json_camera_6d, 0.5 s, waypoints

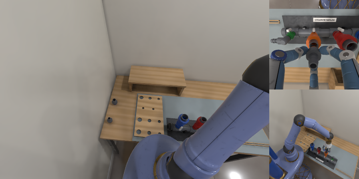R 504 155 639, 1 62 79, -81 -45 37, 28, tips 0 -23 145, 19 10 145, -18 10 144. Base. Camera 842, 0 -62 -79
{"arm": {"position": [0.504, 0.155, 0.639], "rotation": [-0.582, 0.643, -0.497, -0.813, -0.453, 0.366], "gripper": 0.028, "thumb": [0.000, -0.023, 0.145], "index": [0.019, 0.010, 0.145], "middle": [-0.018, 0.010, 0.144]}, "base": [0.000, 0.000, 0.000]}

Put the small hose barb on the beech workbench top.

{"arm": {"position": [0.426, 0.114, 0.611], "rotation": [-0.611, 0.629, -0.480, -0.792, -0.477, 0.382], "gripper": 0.012, "thumb": [0.000, 0.002, 0.132], "index": [-0.006, -0.010, 0.126], "middle": [0.006, -0.006, 0.129]}, "base": [0.000, 0.000, 0.000]}
